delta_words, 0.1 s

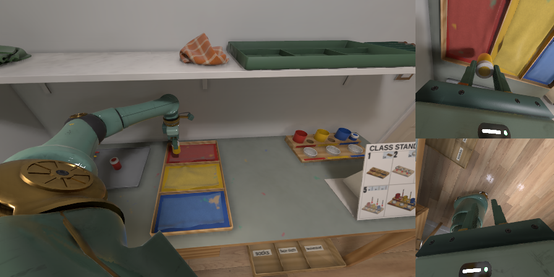R 408 486 -32, 4 100 4, 75 0 -66, 30. L -155 493 566, 0 100 0, 16 1 -99, 37. Base. Head 41 39. Camera 629, 0 63 78, 100 0 0

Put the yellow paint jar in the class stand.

R right 0 L right 0 close 6 B524477500
